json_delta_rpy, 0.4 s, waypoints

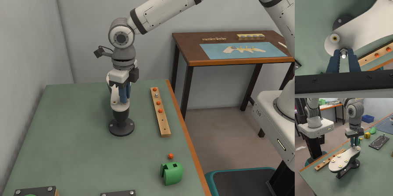R 674 -48 941, 0 0 -100, -44 -90 0, 17. Camera 666 557 1404, -9 -79 -61, -100 9 2

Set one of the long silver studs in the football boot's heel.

{"arm": {"position": {"x": -0.3, "y": -0.2, "z": -3.5}, "rotation": {"roll": 0.0, "pitch": 0.0, "yaw": -6.0}, "grip": 0.00}}
